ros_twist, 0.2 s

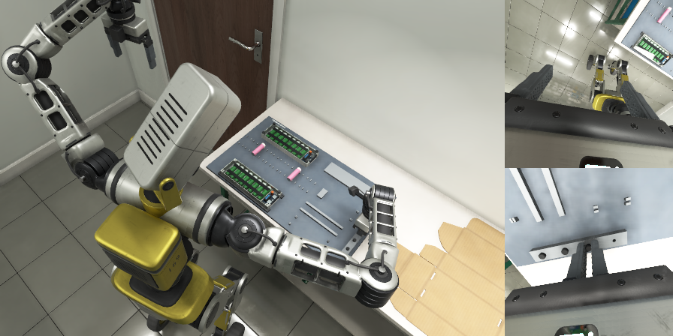R 355 -489 33, 0 0 -100, 96 -27 0, 10. L 343 283 448, 0 0 -100, 0 -100 0, 110. Base. Camera -281 -384 1076, 54 25 -80, 44 -90 2

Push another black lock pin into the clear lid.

right_twist: {linear: {x: -0.003, y: 0.024, z: 0.110}, angular: {x: 0.00, y: 0.00, z: 0.00}}
right_gripper: {position: 0.000}
left_twist: {linear: {x: 0.000, y: 0.000, z: 0.000}, angular: {x: 0.00, y: 0.00, z: 0.00}}
left_gripper: {position: 0.110}
cmd_vel: {linear: {x: 0.000, y: 0.000}, angular: {z: 0.00}}
